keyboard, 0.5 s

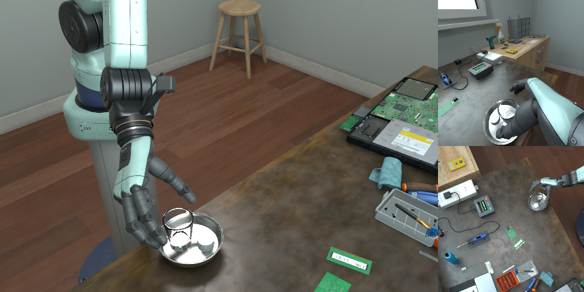R -78 463 455, 60 74 -30, -42 -3 -91, 88, tips 15 -5 124, 24 97 125, 6 98 125, -10 41 63, -22 40 57. Camera 540, -1 58 81, 100 1 0

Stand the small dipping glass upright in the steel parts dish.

> a30 r68 w14 index 0 1 0 ring 0 0 2 little 1 0 2
